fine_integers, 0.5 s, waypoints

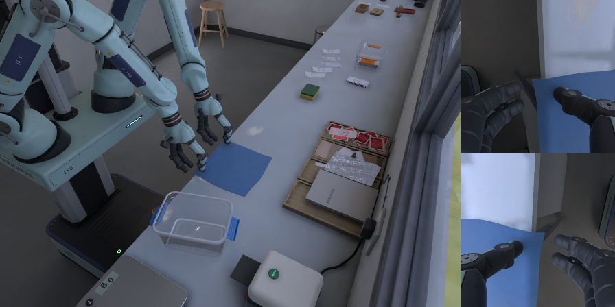R 510 72 18, 35 0 -94, -94 0 -35, 43, tips 0 -34 177, 15 32 178, -15 32 178. L 510 244 17, 34 0 -94, 94 0 34, 44, tips 0 34 177, 15 -32 178, -15 -33 178. Camera 1009 -528 773, -37 64 -67, 87 50 0
51049,7222,1782,-20279,20256,-3629,4347,0,-3387,17685,1517,3210,17802,-1517,3211,17803,50994,24399,1678,20298,20306,3601,4414,0,3422,17717,1517,-3232,17823,-1517,-3252,17813

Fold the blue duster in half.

51449,7175,844,-18820,18821,-5797,4389,0,-3358,17678,1517,3241,17810,-1517,3241,17810,51467,24423,807,18756,18833,5837,4411,0,3454,17671,1517,-3263,17830,-1517,-3283,17820
